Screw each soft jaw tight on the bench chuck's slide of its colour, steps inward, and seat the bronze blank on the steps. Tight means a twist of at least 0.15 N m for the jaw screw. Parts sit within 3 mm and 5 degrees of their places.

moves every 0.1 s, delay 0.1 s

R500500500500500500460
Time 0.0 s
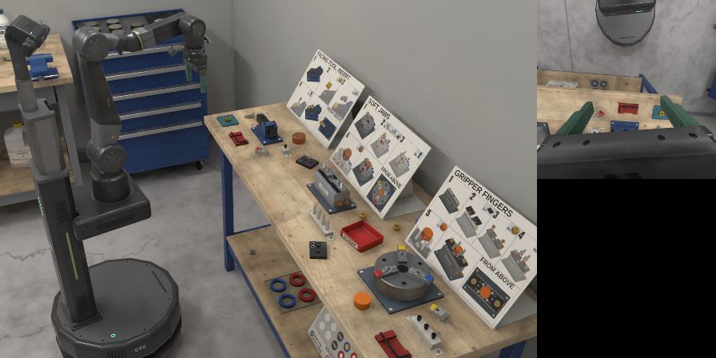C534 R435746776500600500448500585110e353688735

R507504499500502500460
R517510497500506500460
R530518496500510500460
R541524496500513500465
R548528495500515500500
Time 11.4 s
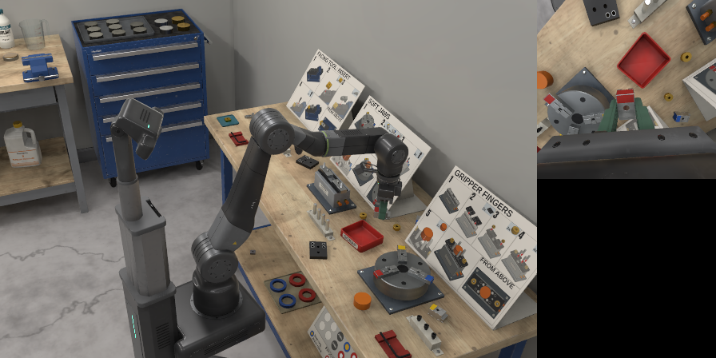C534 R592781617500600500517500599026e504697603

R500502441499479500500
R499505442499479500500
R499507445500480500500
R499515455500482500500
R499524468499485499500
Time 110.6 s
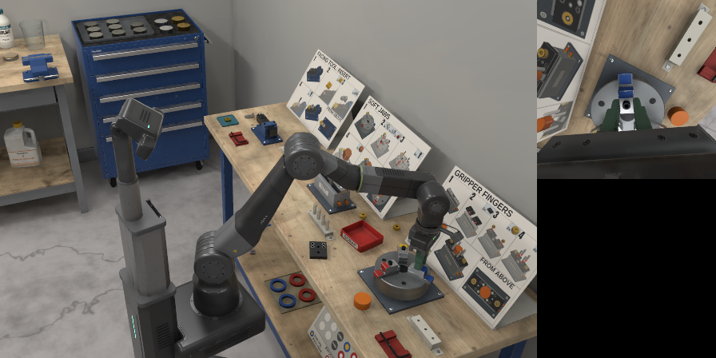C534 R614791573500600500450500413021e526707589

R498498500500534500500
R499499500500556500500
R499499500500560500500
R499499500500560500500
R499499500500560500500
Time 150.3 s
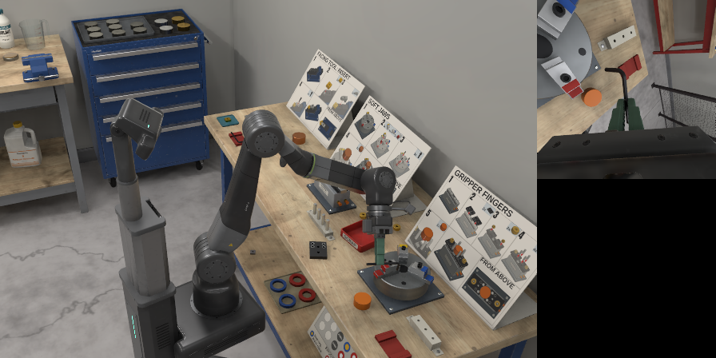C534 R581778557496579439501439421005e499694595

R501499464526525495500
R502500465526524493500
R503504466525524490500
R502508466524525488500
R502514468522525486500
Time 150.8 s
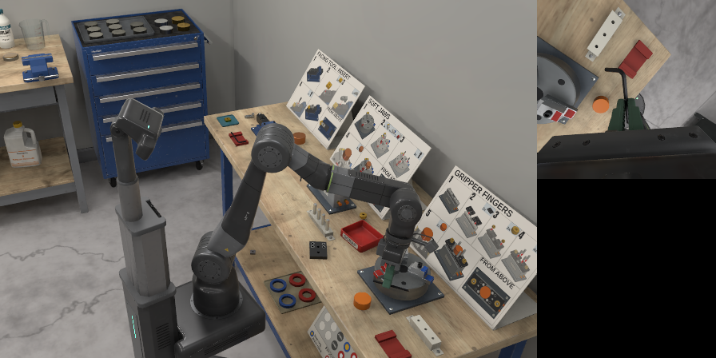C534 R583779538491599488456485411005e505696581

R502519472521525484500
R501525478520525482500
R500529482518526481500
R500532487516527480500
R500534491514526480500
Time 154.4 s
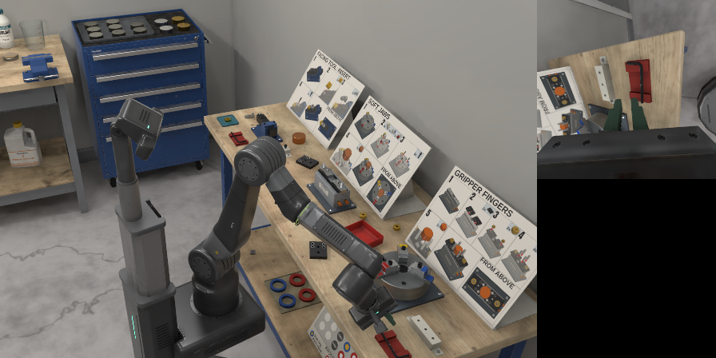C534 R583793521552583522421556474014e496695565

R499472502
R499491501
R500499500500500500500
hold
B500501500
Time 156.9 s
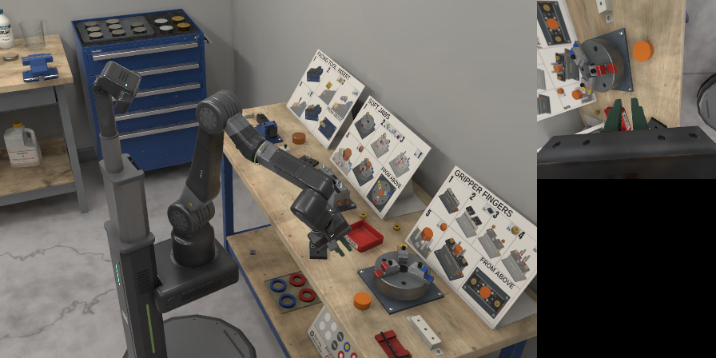C534 R560780576552583522421556475014e468693624

R495495542500493503540
R494499555500491504540
R493500562500490505539
R492499563500489505500
R493500563500489505500
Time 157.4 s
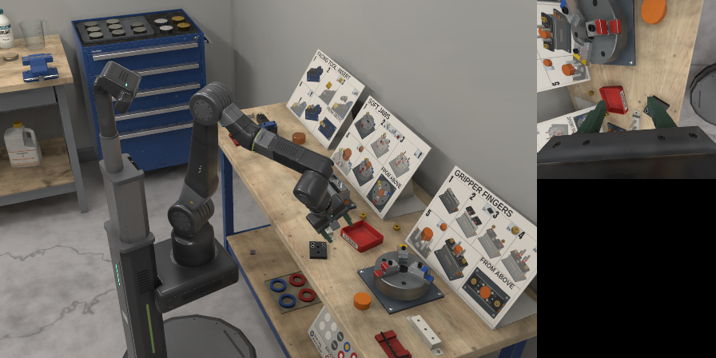C534 R557778599543586528422551464077e462690633

R494501563499489505500
R493501562499490505500
R493500562499490504500
R494499563499490504500
R495499564498490504500
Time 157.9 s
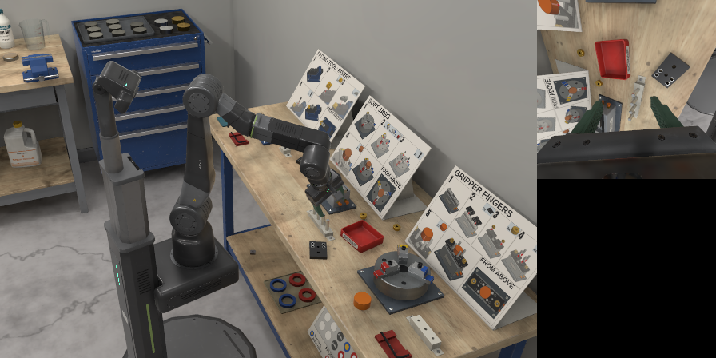C534 R554779633529590533426543448078e455689641

R494499564498490504500
R492500563498490504500
R491501563498491504500
R492502563497491504500
R493502562497490503500
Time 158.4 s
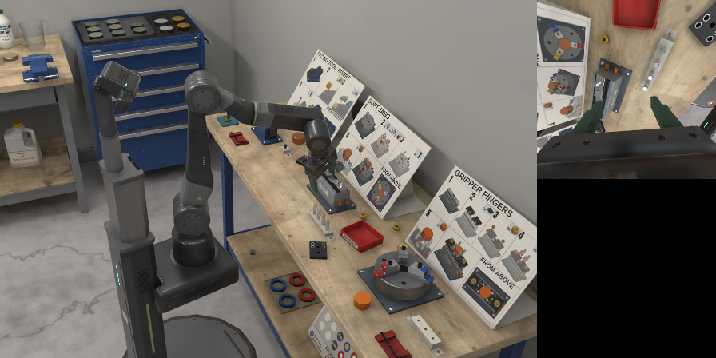C534 R550779667516593533434535434078e455689646

R493502561497491503500
R493501561497491503500
R492501561497491503500
R492502562497491502500
R493502563496491502500
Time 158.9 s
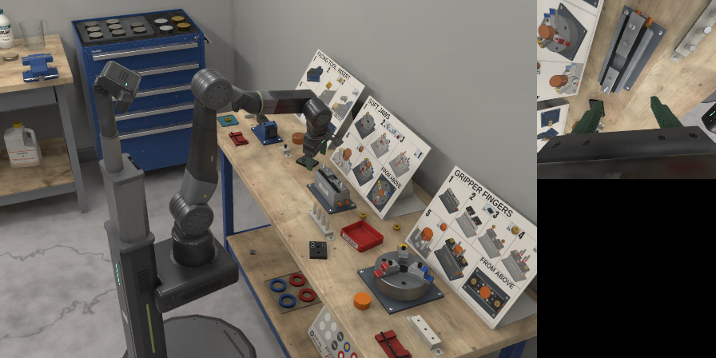C534 R547780697506596528443526422078e462690655

R492502562496492502500
R492501561496492501500
R492500561496492501500
R493500562496492501500
R493500562496492500500
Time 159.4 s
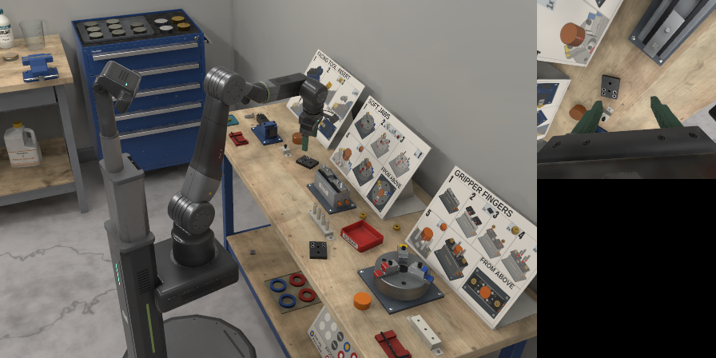C534 R543781734498598519457516411078e470696673

R492500561496492500500
R491500561496492500500
R491501562496492499500
R493502562496492499500
R494504559496493498500
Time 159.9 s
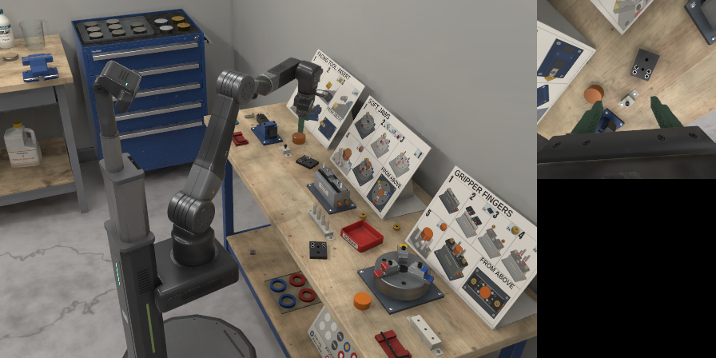C534 R539781768496599510471508405078e477709697

R495516553497493498500
R494528545497493498500
R497538529497494498500
R499540514498495498500
R500533504499496499500
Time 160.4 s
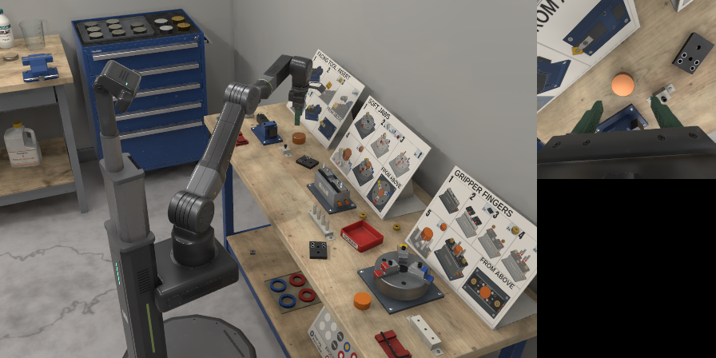C534 R536793795499600501484501401078e480731720

R500523500
R500512499
hold
hold
hold
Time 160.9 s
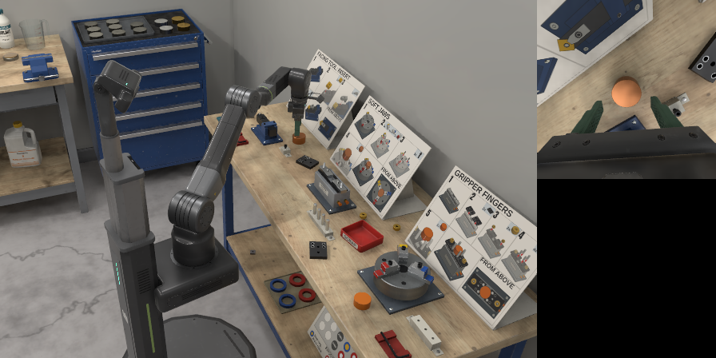C534 R536804796500600500488500401078e481734722

hold
R500499498
R500498497
R500498496
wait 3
R503510500
R505521500
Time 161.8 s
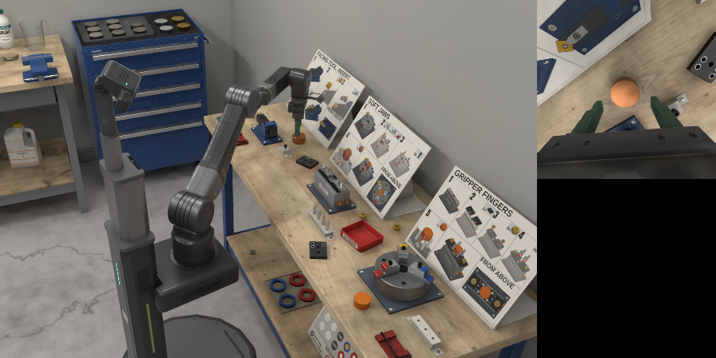C534 R536804796500600500488500401078e481734722

R504523500
R501516500
R500508499
hold
hold
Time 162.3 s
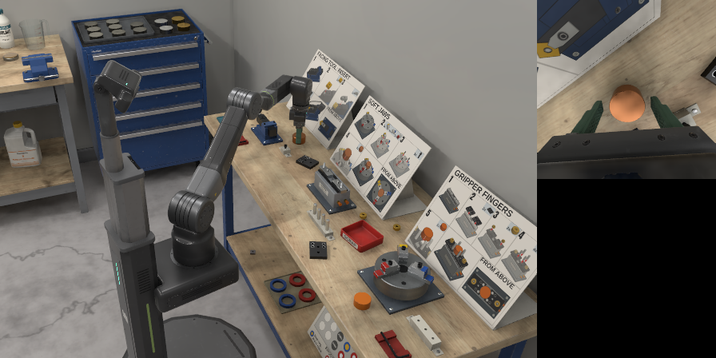C534 R538813796500600500488500401078e482737724

R500499499500500500460
R499499499500500500460
R499499499500500500460
R499498499500500499460
R500499499500500499490
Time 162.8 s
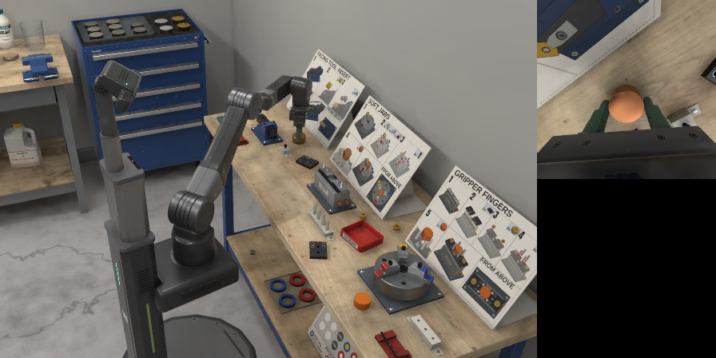C534 R538813796500600500488500401055e482737724

R500499499500500500490
R500499499500500500490
hold
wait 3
R500481498
R500463497
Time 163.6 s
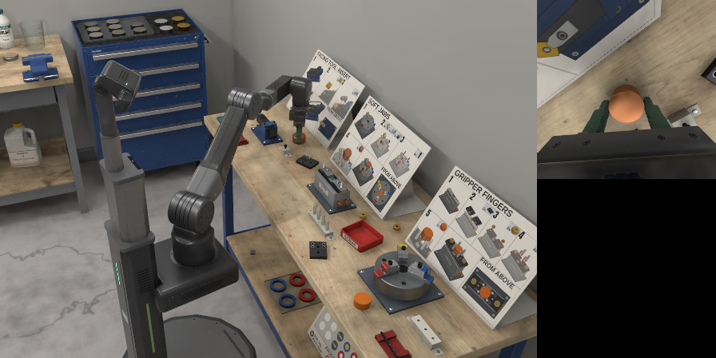C534 R538813796500600500488500401055e482737724

R501452494
R501456491
R501472493
hold
hold
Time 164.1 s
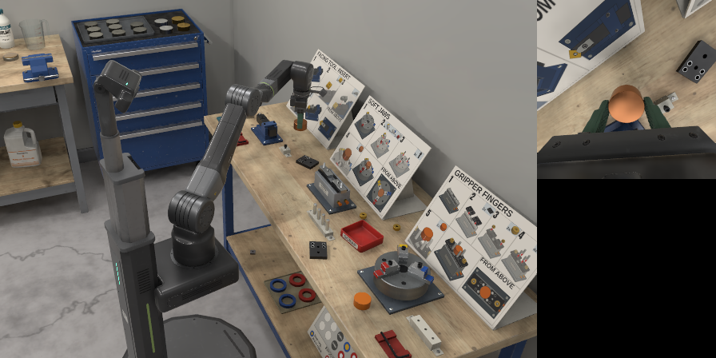C534 R539796794500600500488500401055e481732721

R500497499
hold
R500494497
R501479492501504500500
R503463485501507500500
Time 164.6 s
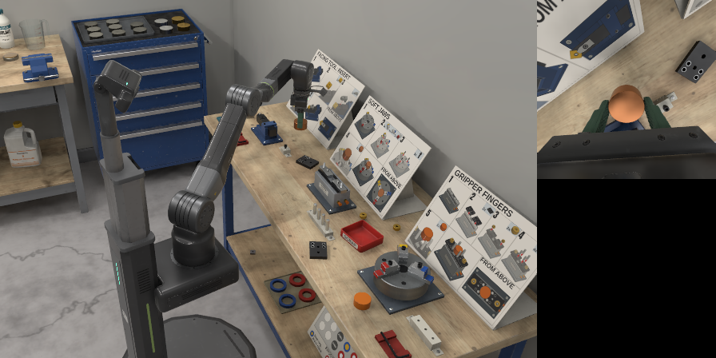C534 R539795794500600500488500401055e481732721

R508459471500509500500
R512467459500511500500
R514478450500512500500
R515487446500511500500
R517494446500511500500
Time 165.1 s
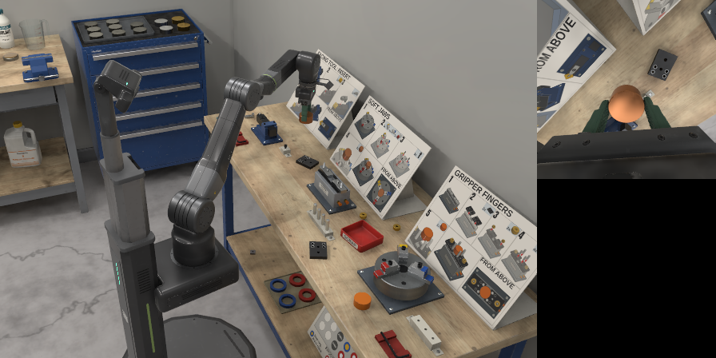C534 R544780777500600500470500405055e481719708

R518496446500511500500
R517497446500511500500
R515497445500511500500
R515497444499511500500
R516496444499511500500
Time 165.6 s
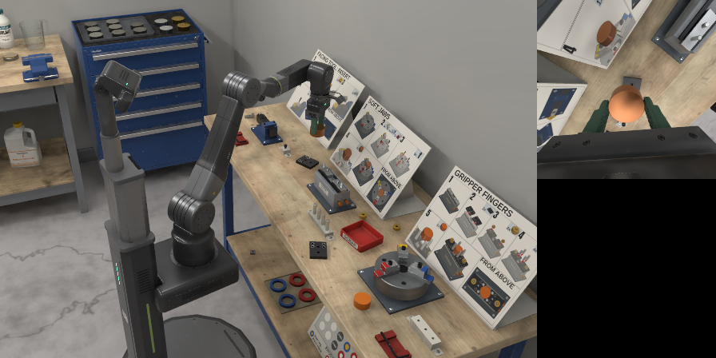C534 R553779748500600501451501413055e481707690

R517496445500511500500
R518495445500511500500
R517496445500511500500
R516497444500512500500
R515496444499512500500
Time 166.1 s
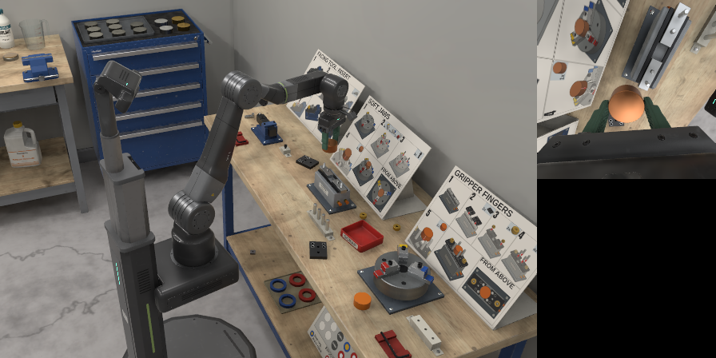C534 R562778719500600500434500425055e482701676

R515496444499511500500
R515497445500511500500
R515498445500511500500
R515498445499511500500
R515498445499511499500
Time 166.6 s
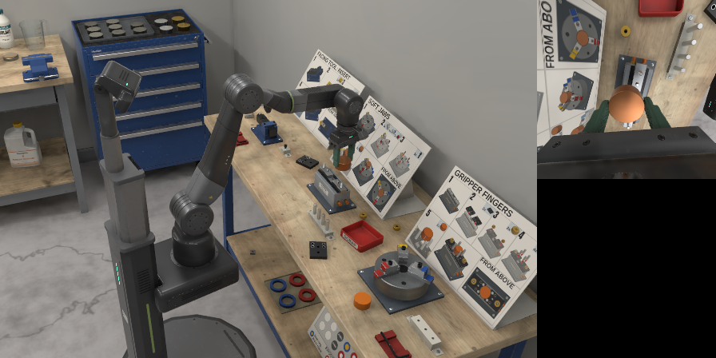C534 R571778688499600501419500441055e484699664

R515498444500511499500
R515498443500511500500
R515499443500511500500
R515500444499511500500
R516499446499511500500
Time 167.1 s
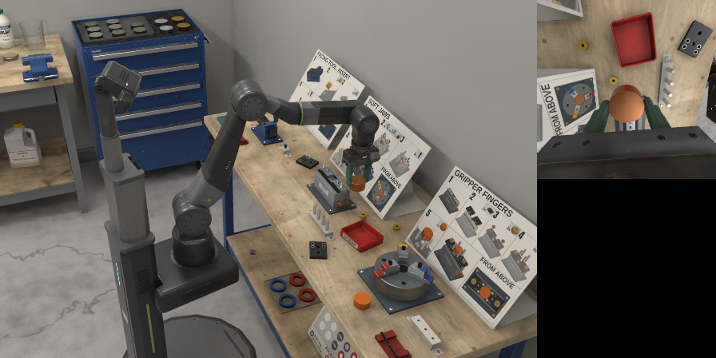C534 R579779658500600501409500459055e489700654

R518496447500511500500
R518496447500511500500
R518497446500512499500
R516498447499512499500
R514498447499511500500
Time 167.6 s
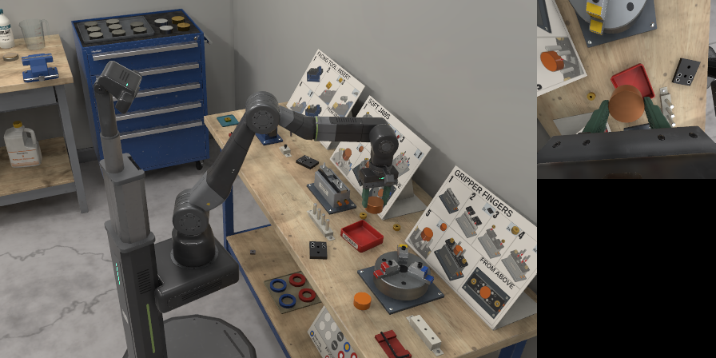C534 R588779631499600501403499477055e499705644

R514498447500511500500
R515497447500511500500
R514496447499511500500
R514497449499511499500
R513502452500510499500
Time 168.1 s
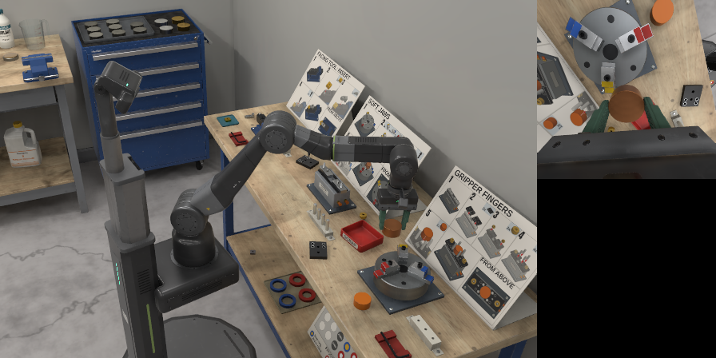C534 R597779602499600500400499498055e511715631

R512507459500509500500
R508512473500506500500
R502514488
R499507497499501499500
R498500500
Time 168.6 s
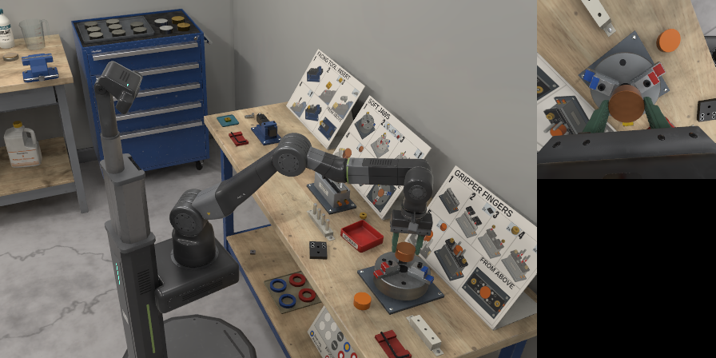C534 R604785581499600501401499514055e520726621

hold
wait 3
R498497501
R497497502
hold
hold
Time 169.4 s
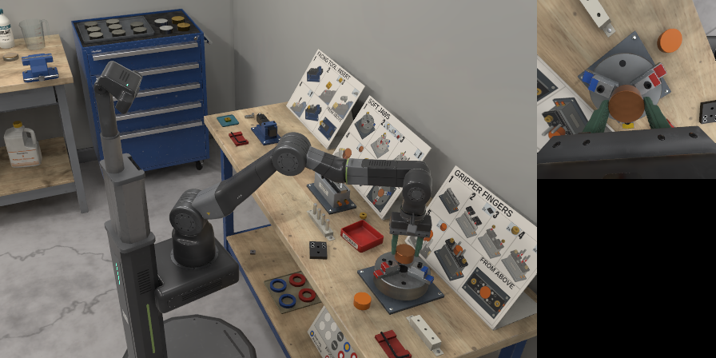C534 R603786581500600500401500514055e519725621

hold
R499500501
R501502501
hold
R499498500
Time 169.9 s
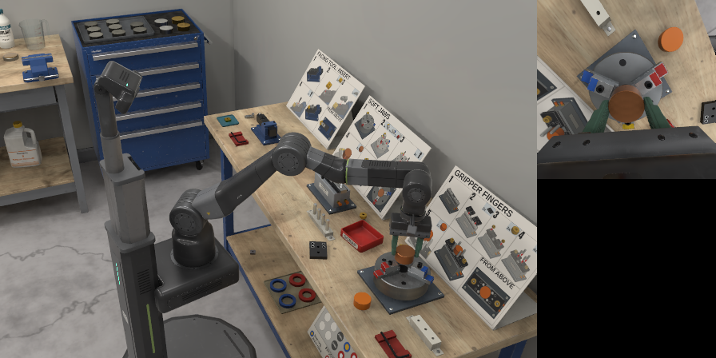C534 R604787581500600500401500514055e520725621

hold
hold
R499500501
R499503501
hold
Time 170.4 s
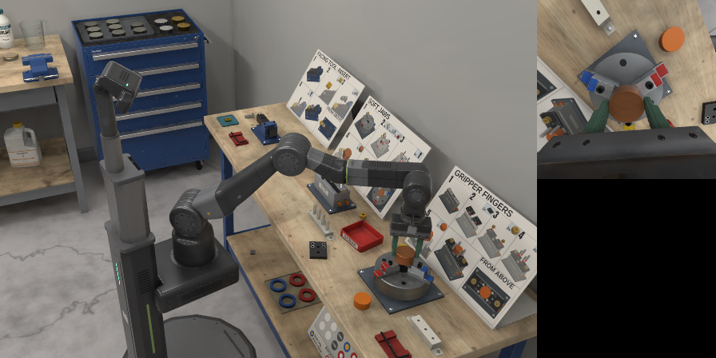C534 R604787581500600500401500514055e520726621

R498498500
R498497500
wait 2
R498499500
R498501501
R498502501
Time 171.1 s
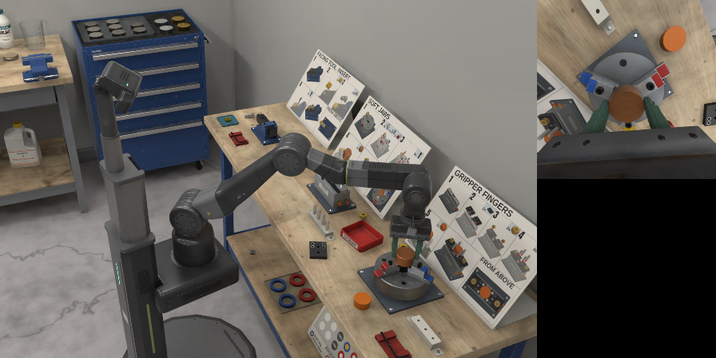C534 R604789581500600500401500514055e520726621

R498502500500500500519
R498501500
hold
hold
hold
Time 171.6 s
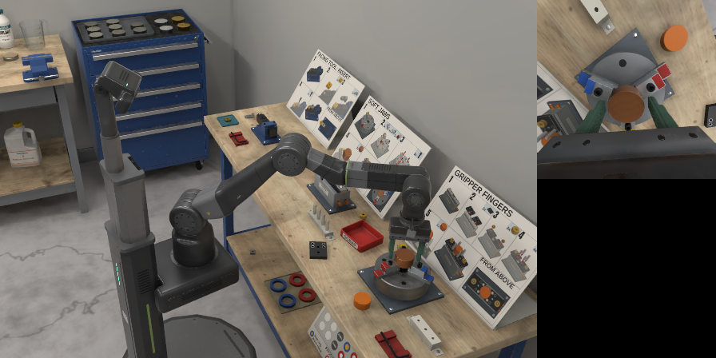C534 R604791581500600500401500514075e520726621

hold
hold
R498484500
R496467499
R487454495
R476451490
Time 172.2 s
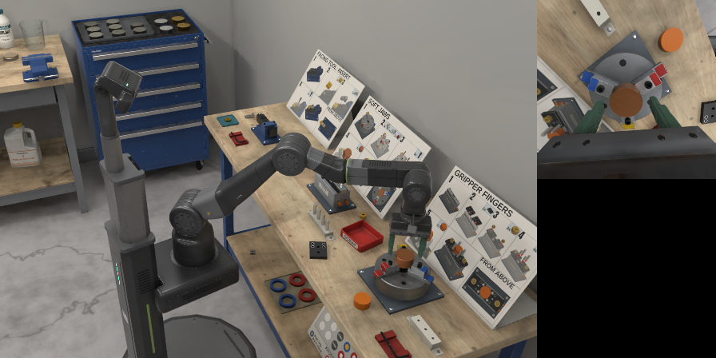C534 R603784581500600500401500514074e520725621

R466462486
R461478485
R465491488
R474497492
R486499496
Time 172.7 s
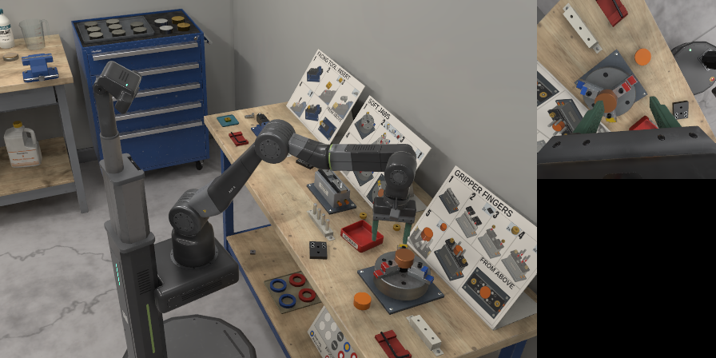C534 R589768575500600500401500514074e506713620

R495499499
hold
hold
hold
hold
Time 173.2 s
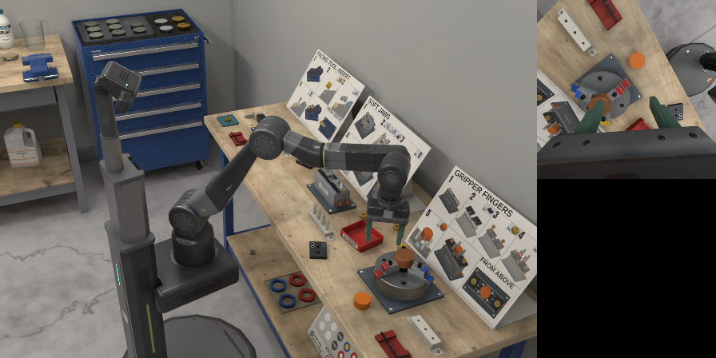C534 R584768573500600500401500514074e504711620

hold
hold
hold
hold
hold
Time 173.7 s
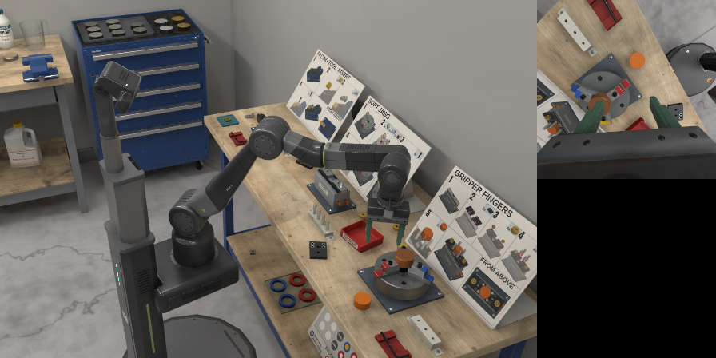C534 R584768573500600500401500514074e504711620

hold
hold
hold
hold
hold
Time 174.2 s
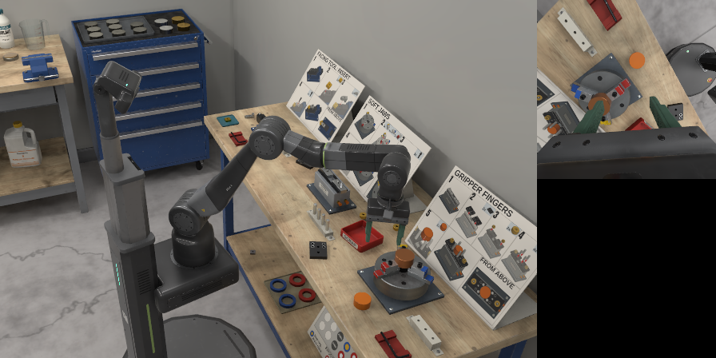C534 R584768573500600500401500514074e504711620

done
